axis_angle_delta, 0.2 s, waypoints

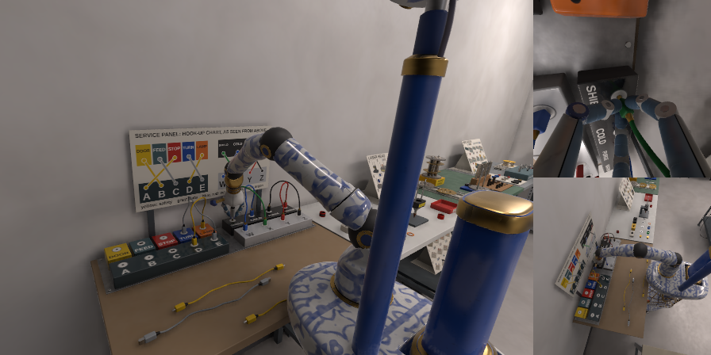R 699 24 74, 32 -18 -93, 80 -48 37, 8, tips 0 -9 143, 13 6 146, -12 5 145. Base. Camera -284 596 611, 76 -58 -30, -59 -81 6

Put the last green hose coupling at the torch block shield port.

position: 0.0 0.0 -0.4; rotation: -0.48 0.42 0.77 0.1; gripper: 0.1; thumb: 0.0 0.2 -0.1; index: -1.7 -0.4 -0.9; middle: 1.7 -0.2 -0.8
base: 0.0 0.0 0.0
